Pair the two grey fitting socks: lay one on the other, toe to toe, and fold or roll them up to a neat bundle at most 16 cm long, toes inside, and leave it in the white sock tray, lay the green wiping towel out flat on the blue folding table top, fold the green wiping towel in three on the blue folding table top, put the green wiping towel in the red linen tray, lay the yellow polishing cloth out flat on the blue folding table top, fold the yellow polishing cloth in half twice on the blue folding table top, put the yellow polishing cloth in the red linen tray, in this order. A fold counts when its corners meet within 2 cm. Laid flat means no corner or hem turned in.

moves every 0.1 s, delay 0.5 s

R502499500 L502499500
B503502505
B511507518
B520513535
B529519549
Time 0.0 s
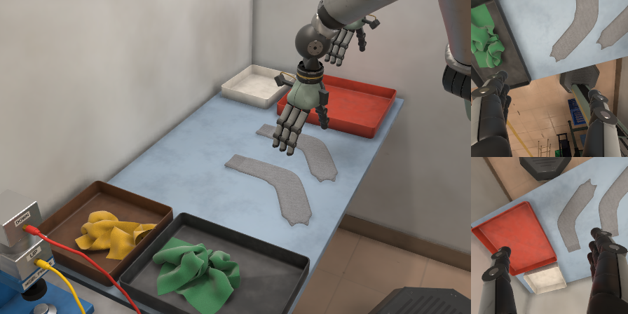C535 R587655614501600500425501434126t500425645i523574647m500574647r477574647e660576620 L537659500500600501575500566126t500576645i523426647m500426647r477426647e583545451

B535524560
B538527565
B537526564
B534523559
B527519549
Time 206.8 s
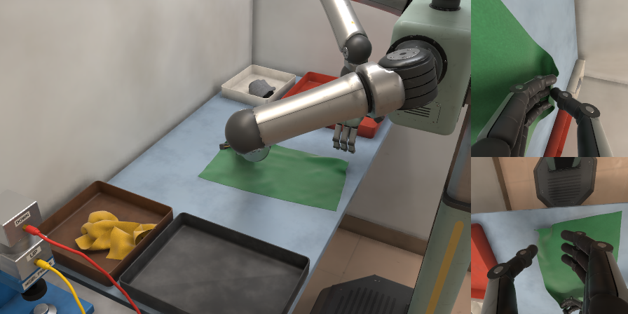C535 R583704561508599512452515413038t500472645i523527646m500527646r477527646e562596613 L502725594483550585494413550000t500510643i523502645m500493648r477500645e504642474

L500498506498504500500
L500499506498504500500
L499499506499505500500
L499500505499505500500
L499500505498504500500
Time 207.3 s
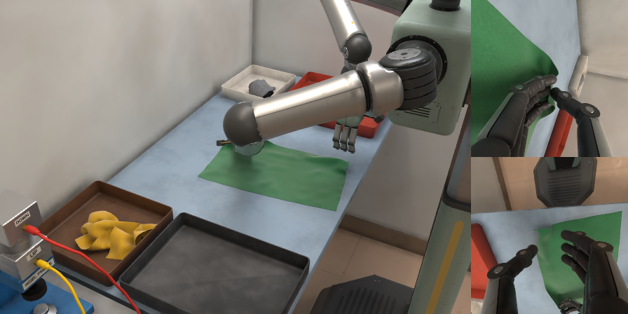C535 R583704561508599512452515413038t500472645i523527646m500527646r477527646e562596613 L502725597489553584498415553000t500510643i523502645m500493648r477500645e503639478

L500499506498504500500
L500499506498504500500
L500499505498505500500
L500499506499505500500
L500499506498504500500
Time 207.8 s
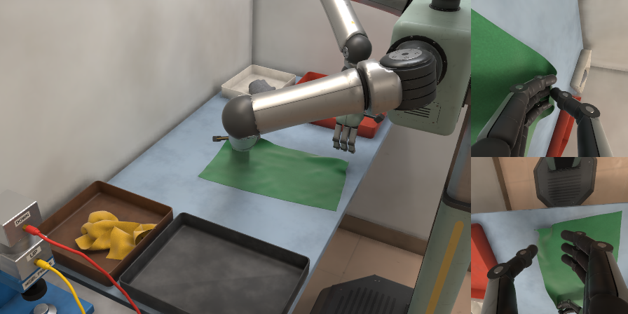C535 R583704561508599512452515413038t500472645i523527646m500527646r477527646e562596613 L501725600496555583502417555000t500510643i523502645m500493648r477500645e502637481

L500499506498504500500
L500499506498504500500
L500499506498505500500
L500499506498505500500
L500500505497504500500
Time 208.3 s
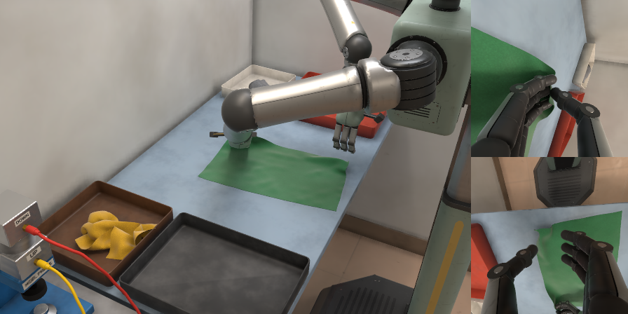C535 R583704561508599512452515413038t500472645i523527646m500527646r477527646e562596613 L500725603503558582506418558000t500510643i523502645m500493648r477500645e502635486

L500501505497504501500
L499500505497504501500
L500500505497504500500
L500500506497504500500
L500501506497504500500
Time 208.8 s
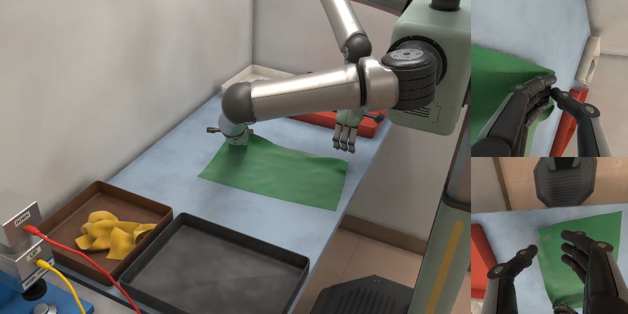C535 R583704561508599512452515413038t500472645i523527646m500527646r477527646e562596613 L500726606510561578511421560000t500510643i523502645m500493648r477500645e502633491

L500501506498504500500
L500501505498504500500
L501501505497504501500
L500501505497504501500
L500502506497504500500
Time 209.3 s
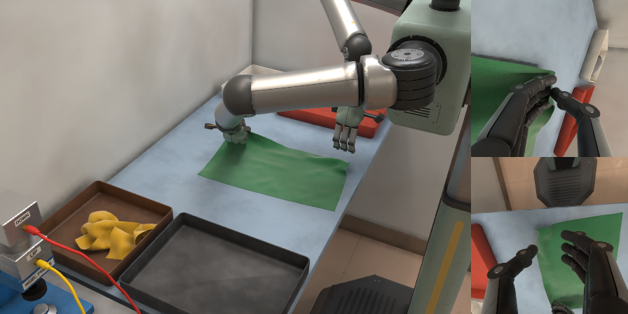C535 R583704561508599512452515413038t500472645i523527646m500527646r477527646e562596612 L499727610516565574516424563000t500510643i523502645m500493648r477500645e503632497

L500502505497504500500
L501501505498505500500
L501500504
L501500502499501500500
hold
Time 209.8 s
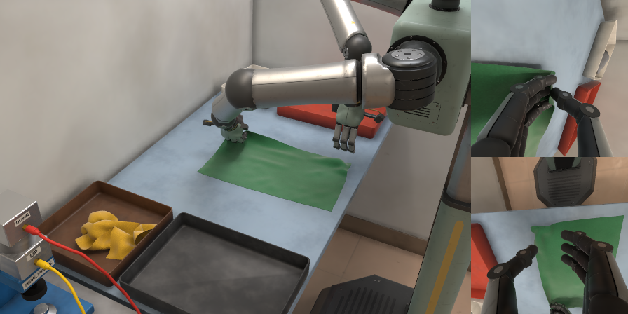C535 R583704561508599512452515413038t500472645i523527646m500527646r477527646e562596612 L499728612521569569522427565000t500510643i523502645m500493648r477500645e504631504

hold
hold
hold
hold
hold
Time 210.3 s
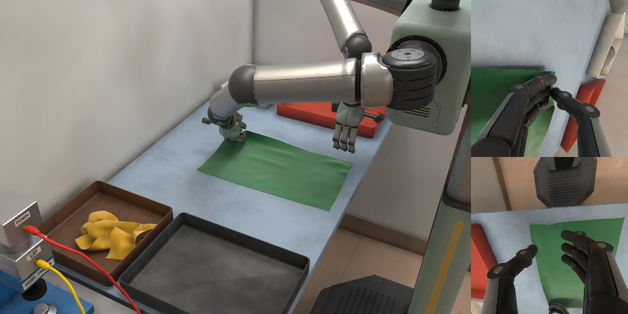C535 R583704561508599512452514413038t500472645i523527646m500527646r477527646e562596612 L499729614525570567524429566000t500510643i523502645m500493648r477500645e506631507

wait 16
Lt500501500i500496501m500503498r500496501
Lt500509501i500484501m500492499r500485501
Lt500516502i500480501m500483499r500478501
Lt500516502i500477501m500482500
Li500483501m500486500r500485501
hold
Lr500495500
hold
hold
hold
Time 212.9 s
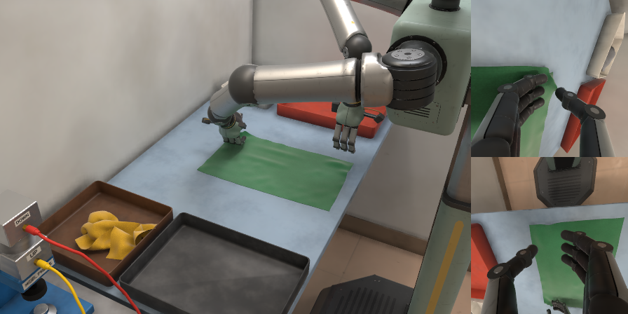C535 R583704561508599512452514413038t500472645i523527646m500527646r477527646e562596613 L499729614525570567524429566027t500523645i523481647m500479647r477480646e506631507

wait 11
L502495501499500501500
L503490502497500502500
L503483502494500502500
L503480501492500502500
L504478499492498502500
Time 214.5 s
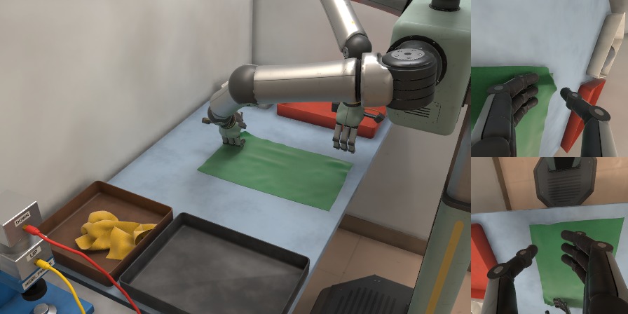C535 R583704561508599512452514413038t500472645i523527646m500527646r477527646e562596613 L499729614525570567524429566036t500527645i523474647m500474647r477474647e506631507

L506478497492498502500
L507480493492498501500
L507481492493498501500
L505485492494498500500
L504490494496499500500
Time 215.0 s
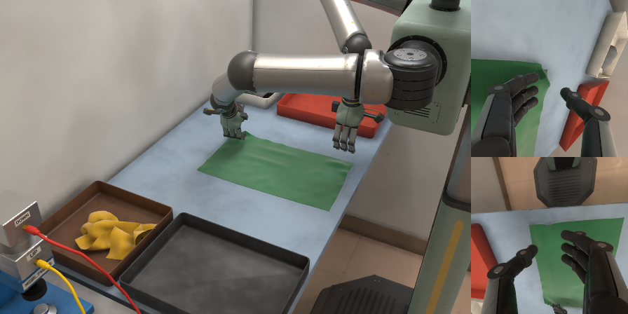C535 R583704561508599512452514413038t500472645i523527646m500527646r477527646e562596612 L500720615521578559526437573036t500527645i523474647m500474647r477474647e505621510

L503495497
hold
hold
R496500508499496500500 L498498496498497499500
R489500517497492500500 L495497491496493499500
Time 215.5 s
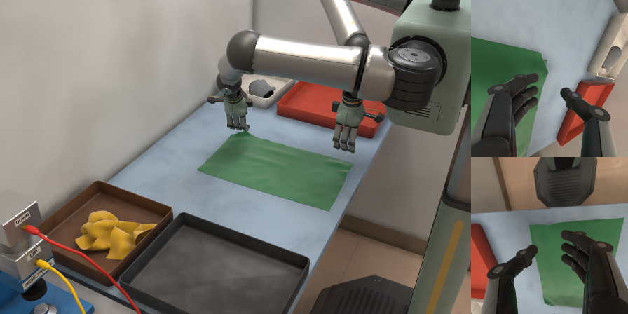C535 R583704561508599512452514413038t500472645i523527646m500527646r477527646e562596612 L502712611518584550524446581036t500527645i523474647m500474647r477474647e505611510

R481500527496488501500 L491495488493489498500
R475500533495484501500 L489495485491487497500
R472499536495482501500e530493545 L488494483491486497500
R470499534495482502500 L488495482491485497500
R468499532495483502500 L489495482491485497500e502492503
